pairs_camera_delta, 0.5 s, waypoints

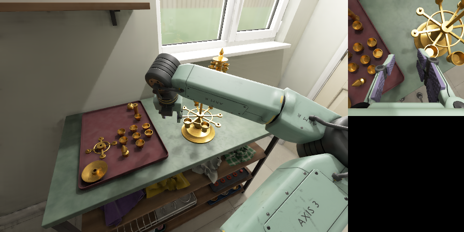R -10 -2 566, 6 40 92, 99 7 -9, 47. Base. Camera 520, 0 -79 -62

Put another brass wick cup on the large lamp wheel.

position x=-139 y=+77 z=+38 rotation rx=+0.0 ry=-19.6 rz=-15.8 | base forward=+0 left=+0 turn_left=+0.0
